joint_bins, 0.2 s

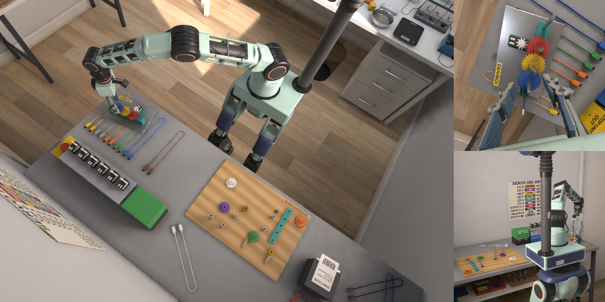R joints 39 63 -25 61 25 62 -17, 435 -505 99, 0 0 -100, 73 68 0, 56. Torso joints 406. Base. Camera 781 187 1173, -39 -14 -91, -56 82 11

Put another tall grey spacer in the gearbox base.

127 118 126 127 125 139 130 104 128 128 128 128
